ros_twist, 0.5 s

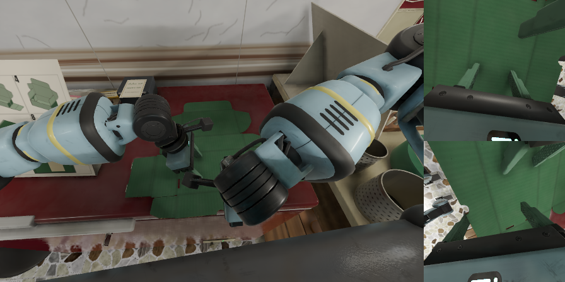R 348 -74 34, 34 -2 -94, 94 -6 34, 110. L 439 -2 17, -3 -35 -94, -100 9 0, 64. Base. Head -8 52. Camera 205 -10 429, 61 -9 -79, -14 -99 0

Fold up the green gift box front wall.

right_twist: {linear: {x: 0.033, y: 0.000, z: 0.036}, angular: {x: 0.01, y: 0.21, z: 0.00}}
right_gripper: {position: 0.110}
left_twist: {linear: {x: 0.000, y: 0.000, z: 0.000}, angular: {x: 0.00, y: 0.00, z: 0.00}}
left_gripper: {position: 0.065}
cmd_vel: {linear: {x: 0.000, y: 0.000}, angular: {z: 0.000}}
head: {pan: 0.00, tilt: 0.00}
